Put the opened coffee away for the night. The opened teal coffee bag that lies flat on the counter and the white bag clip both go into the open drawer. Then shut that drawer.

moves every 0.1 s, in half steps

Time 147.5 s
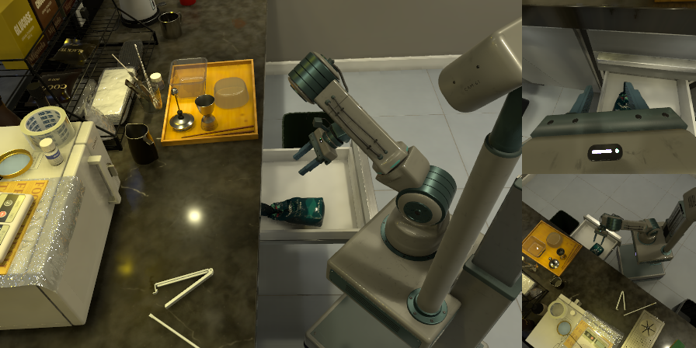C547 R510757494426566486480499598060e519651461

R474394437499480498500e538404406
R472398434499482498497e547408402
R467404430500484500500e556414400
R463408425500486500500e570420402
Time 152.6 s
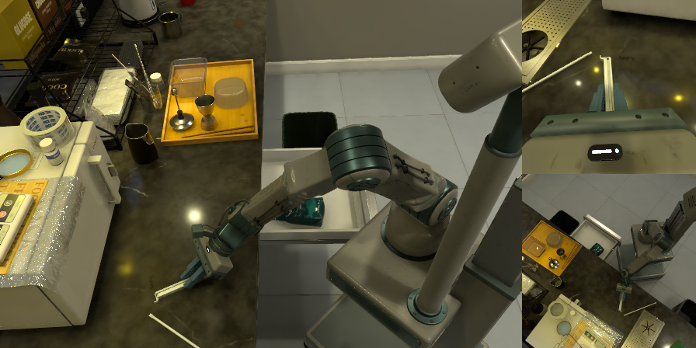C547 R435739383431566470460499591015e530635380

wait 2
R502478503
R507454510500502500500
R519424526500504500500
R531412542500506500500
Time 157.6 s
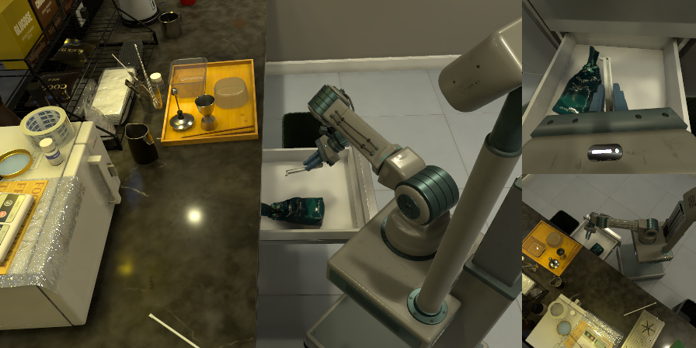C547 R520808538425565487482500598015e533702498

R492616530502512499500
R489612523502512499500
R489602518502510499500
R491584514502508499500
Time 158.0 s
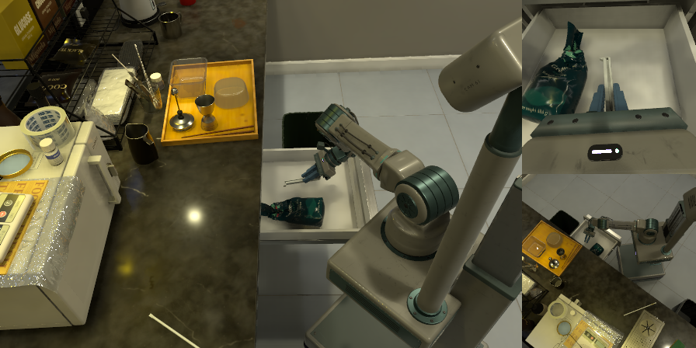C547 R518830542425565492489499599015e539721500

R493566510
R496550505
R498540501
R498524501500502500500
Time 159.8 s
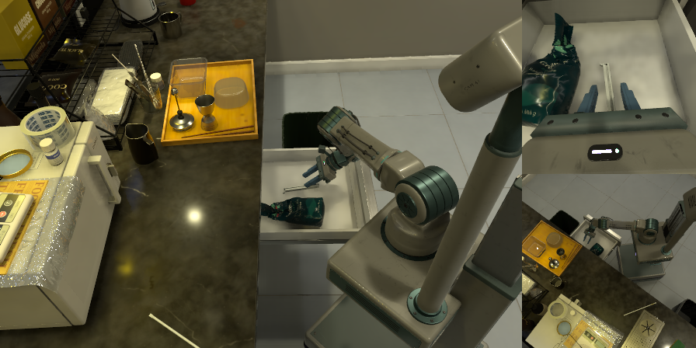C547 R521830544425566499497499600042e540721500

R549400492499520498500
R568416481500522500489e496416505
R583434472500522500500
R595458461499520498487
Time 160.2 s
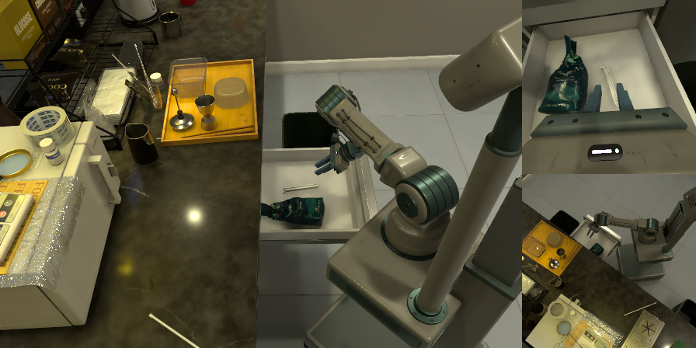C547 R533813540426567510512499599027e539704501

R601478456499520498500
R602490450499520498493
R605496451500520500500
R607496450500518500495
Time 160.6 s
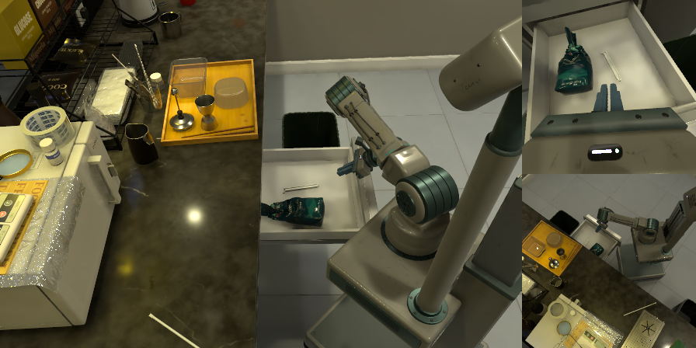C547 R554809531429567521526498596005e547700505

R608498448497518500500e550522518
R608500451497518500500e531546512
R606502452499518498500e516568505
R606506455499518498500e522580504
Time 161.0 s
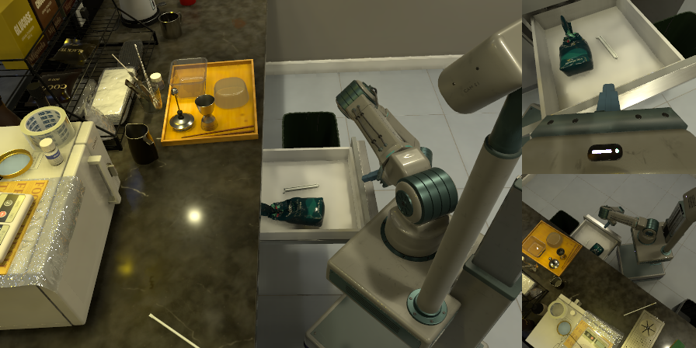C547 R573809522432568528537499593000e555708507

R603514455500520500500e538580505
R588536461500522500500e550578504
R562564473500524500500e550570501
R532574486499520498500
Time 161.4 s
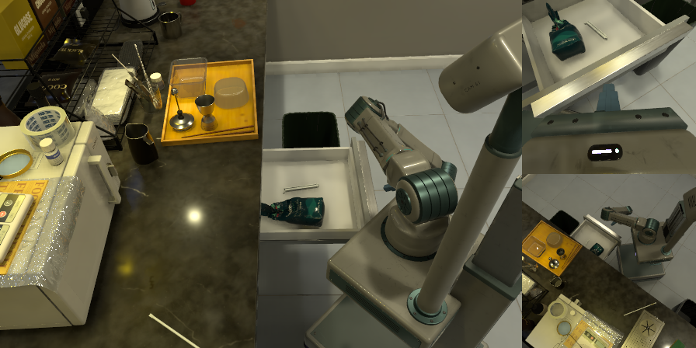C547 R594816514438568538552499586000e564724508

R511564495499514498500
R502538499
R498518501
R500504500
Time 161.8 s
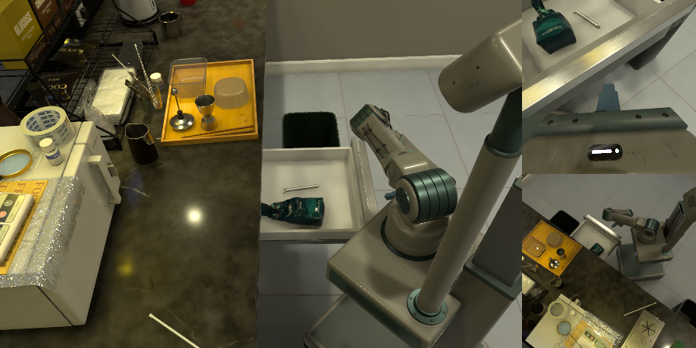C547 R595825513440569542557499582000e567729507

hold
R500500500500502500500
R500500500
hold
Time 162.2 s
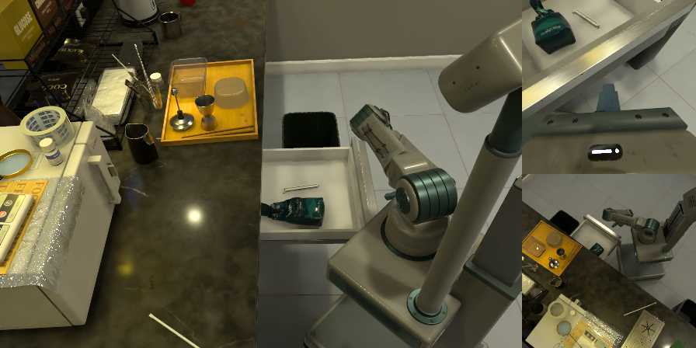C547 R595825513441569542558499582000e567729507

R497500500
R480500497500498500500
R460500497500496500500
R443500497500496500500
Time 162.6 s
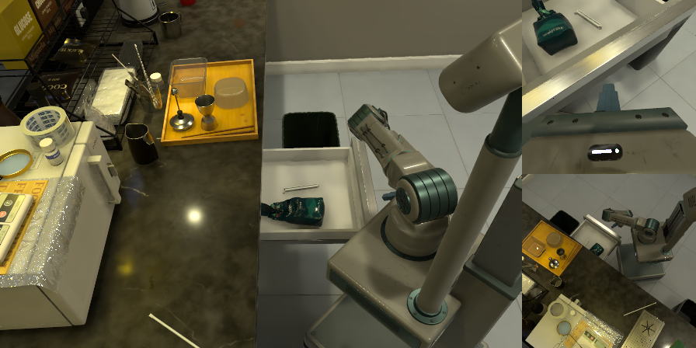C547 R593825513441569542557499582000e564729507

R436500497500496500500
R432498498501494502500e445488488
R424500498501494502500
R417500498501492502500
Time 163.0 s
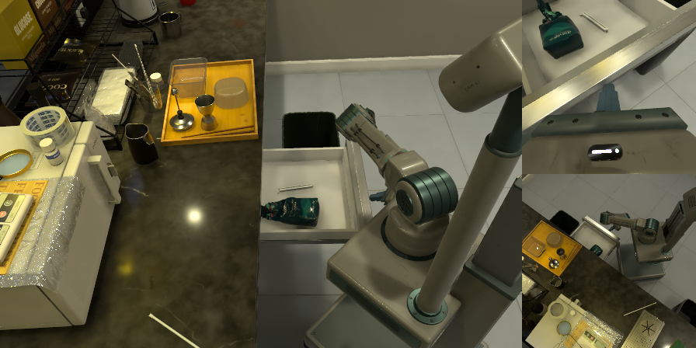C547 R579825512439569540554499584000e554726505

R410500499500492503500
R397498501500492503500e409490463
R387498501500492503500e384502443
R381498503501490502500e381504431
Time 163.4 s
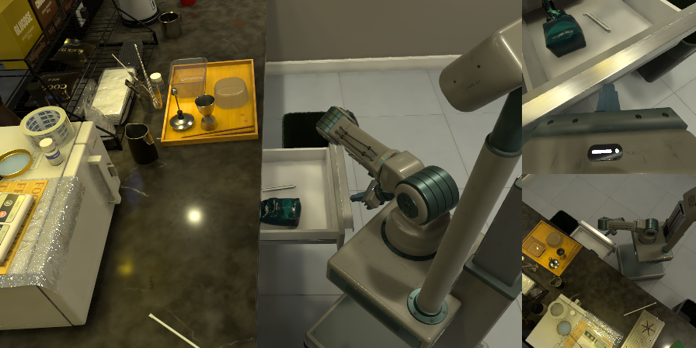C547 R560825513437568538551499586000e537724498

R381498503501490502500e389500425
R381500503500490503500e397502419
R379500504500490503500e410498420
R379500504500490503500e427488430
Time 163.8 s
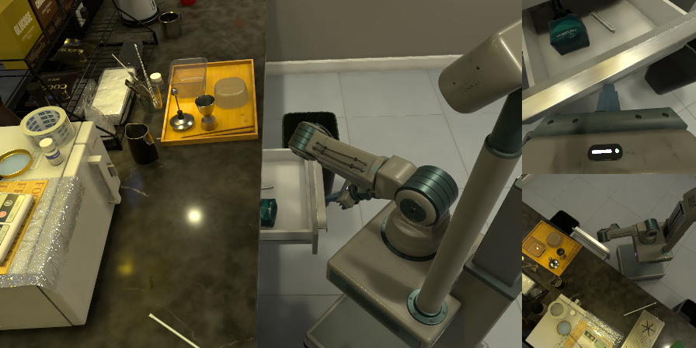C547 R540825513435568534546499589000e516724483

R380500505501490502500e433494425
R380500505501490504500e443492432
R380500505501490502500
R382500504500490503500
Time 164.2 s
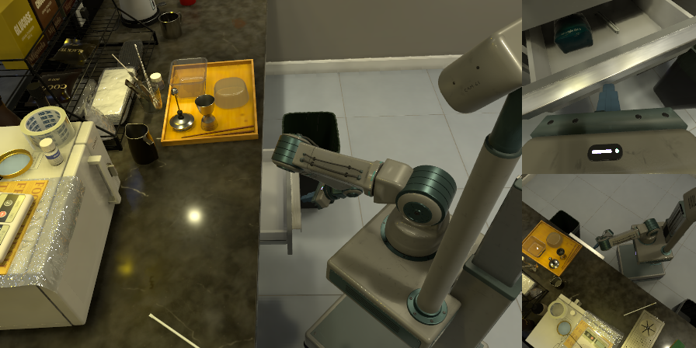C547 R514825514432567530540499592000e505721469

R384498503501490502500
R391498503501492504500
R402498502501492502500
R425498502500494503500
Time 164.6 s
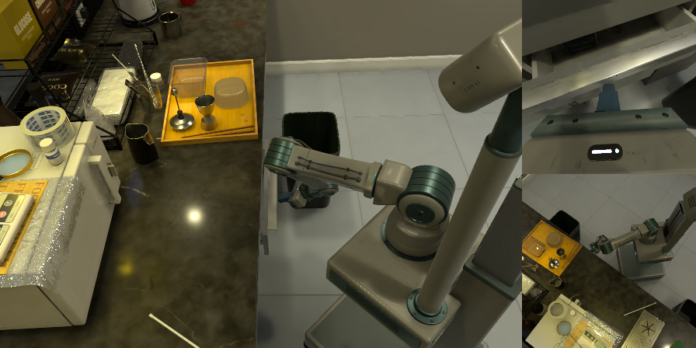C547 R493825515430567526534499594000e499717462

R444498501
R460498502501498502500
R461498501
R461500501501498502500
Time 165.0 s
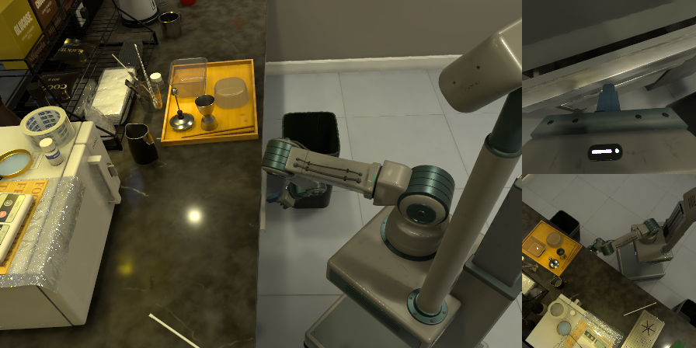C547 R483825515430566525533499595000e498715460

R463500500
R466500500498498501500
R468500501
hold
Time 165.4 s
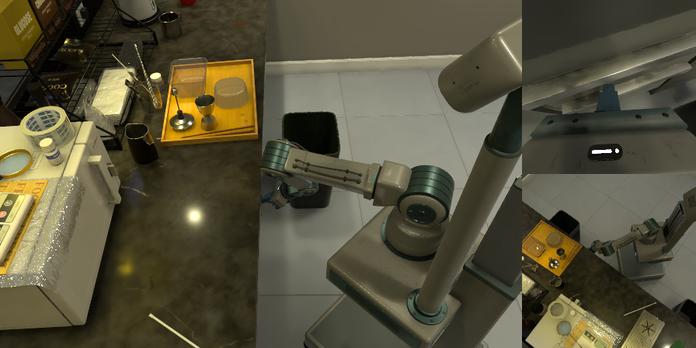C547 R476825515429566524532499595000e497715458

R493500500
R496500501
hold
hold
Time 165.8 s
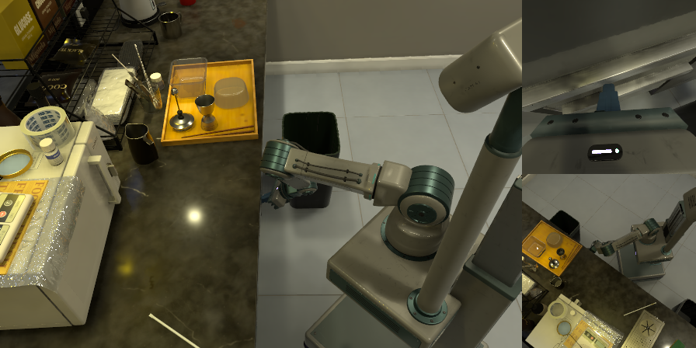C547 R476825515429566524532499595000e497715458

hold
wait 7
R513498501501500502514
R530496500501500502525
R557486500
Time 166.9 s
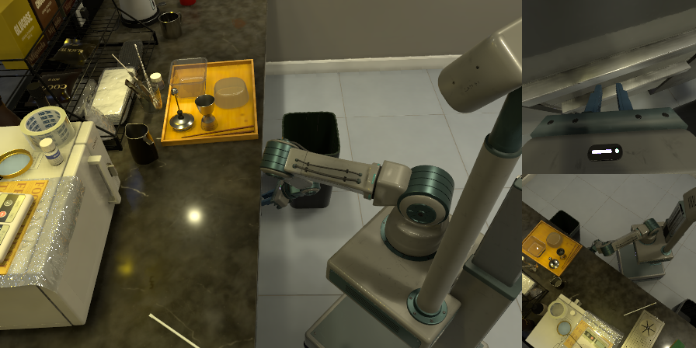C547 R479825515428566524531499595025e497715459

R573472499500500500521
R583458499
R582452497500500500517
R575454498
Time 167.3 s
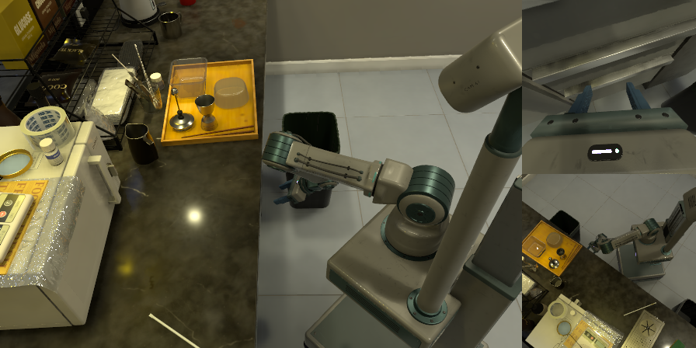C547 R493818515429566525532499595063e499711462

R566458499500500500507
R552468500
R534478500
R517490500
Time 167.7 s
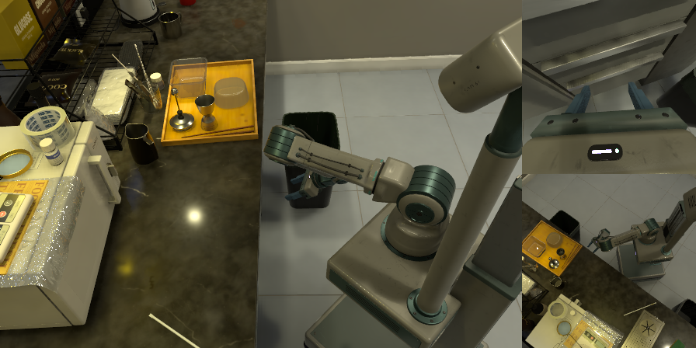C547 R505811514429566525532499595070e500708465

R506496501
hold
R500500500
hold
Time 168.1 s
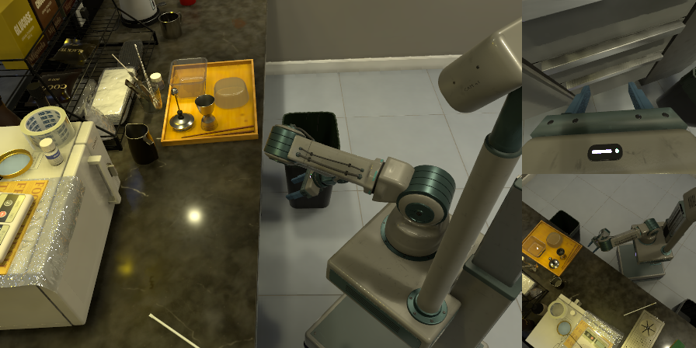C547 R505810514429566525532499595070e501708466

hold
hold
hold
hold
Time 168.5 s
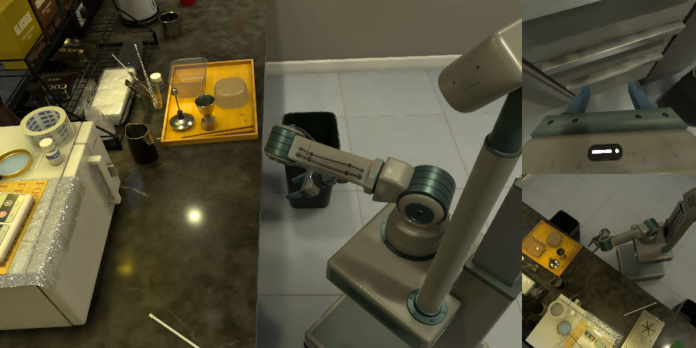C547 R505810514429566525532499595070e501708466

done
